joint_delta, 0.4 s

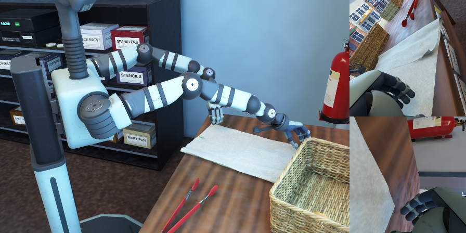R joints 106 1 -28 50 -10 -4 -19, 751 -375 31, 25 -53 -81, 95 30 9, 28, tips 12 19 105, 17 59 105, 3 60 105, -11 60 102. L joints 106 2 46 54 5 -56 -92, 567 -55 30, -1 -9 -100, 19 98 -9, 28, tips 12 -19 105, 17 -60 105, 4 -60 105, -11 -60 102. Torso joints 604. Camera -61 -1083 673, 36 81 -46, 91 -42 -4

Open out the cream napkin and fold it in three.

R480502496469496479490499t500500500i500499500m500500500r500500500 L493483493487502506501500t500500500i500500500m500500500r500500500
